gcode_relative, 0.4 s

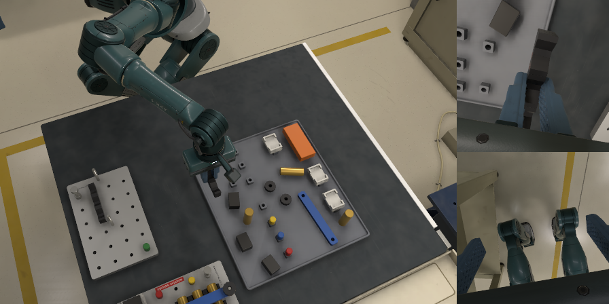R 416 -29 228, 0 0 -100, 0 -100 0, 110. L 224 672 118, 0 0 -100, 97 -26 0, 15. Base. Camera 516 1039 1034, -35 -37 -86, -77 63 4

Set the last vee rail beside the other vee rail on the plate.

T2 G91 G1 X58.2 Y-40.1 Z0.3 A0.0 B0.0 C0.0 S0.2
